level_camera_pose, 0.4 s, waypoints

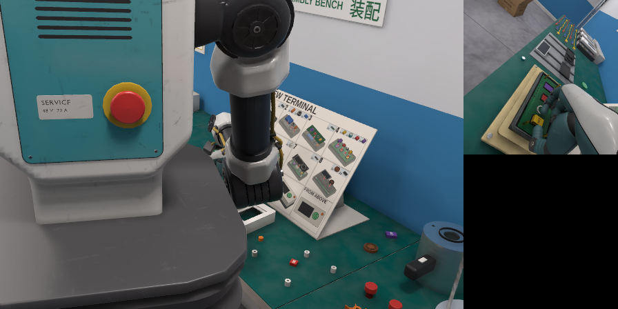R -10 591 1097, 0 100 0, -57 0 82, 11, tips 18 28 107, 18 64 108, 7 45 63, -10 43 56, -22 41 51. Base. Camera 625, 2 41 91, 100 -5 0
R497648524500600500443500582011t500500500i500500500m500500500r500500500l500500500 B500500500

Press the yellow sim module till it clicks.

R497647524500600500444500583004t499506499i500496500m500499511r500498509l501498508
